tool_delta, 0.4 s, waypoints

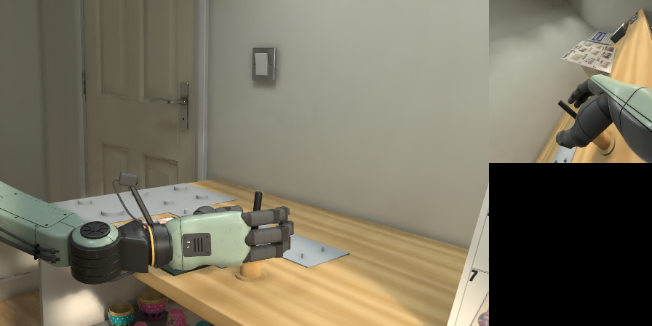R 27 237 844, 55 2 83, 83 -8 -55, 70, tips 20 12 149, 27 100 150, 5 100 150, -16 102 146. Camera 1140, 0 18 98, 100 -3 0

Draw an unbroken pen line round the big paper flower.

R495501485500500500501t500500499m500501500r500501500
